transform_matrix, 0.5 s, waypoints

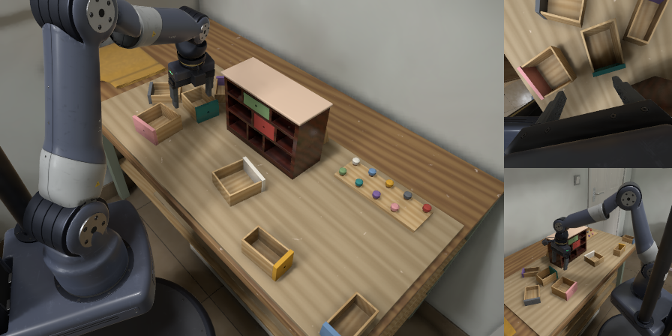R 379 366 120, -5 17 -98, 97 24 -1, 90. Base. Camera 225 -510 747, 25 65 -72, 94 -35 1
matrix: -0.231 0.972 -0.047 0.379 0.957 0.235 0.168 0.366 0.174 -0.006 -0.985 0.120; gripper: 0.090
base: 0.000 0.000 0.000

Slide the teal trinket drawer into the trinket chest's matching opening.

matrix: -0.233 0.972 -0.044 0.424 0.956 0.237 0.171 0.391 0.177 -0.003 -0.984 0.090
